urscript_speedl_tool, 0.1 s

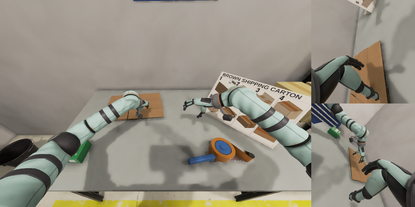R 179 380 367, -24 96 14, -83 -28 48, 63, tips 13 2 104, 18 77 105, 3 77 105. L -92 476 482, -26 94 23, -66 0 -75, 74, tips 13 4 105, 18 -83 106, 4 -83 105. Base. Head 0 33. Camera 564, -1 66 75, 100 1 0

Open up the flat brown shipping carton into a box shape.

speedl(in_tool([0.006, 0.009, 0.000, 0.00, 0.00, 0.00]), a=5) # right
rq_move(57) # right
set_thumb([0.000, 0.000, 0.000]) # right
set_index([0.000, 0.000, 0.000]) # right
set_middle([0.000, 0.000, 0.000]) # right
speedl(in_tool([-0.006, 0.006, 0.003, 0.00, 0.00, 0.00]), a=5) # left
rq_move(19) # left
set_thumb([0.000, 0.000, 0.000]) # left
set_index([0.000, 0.000, 0.000]) # left
set_middle([0.000, 0.000, 0.000]) # left
set_base([0.055, 0.262, 0.01])
set_head([0.00, 0.00])
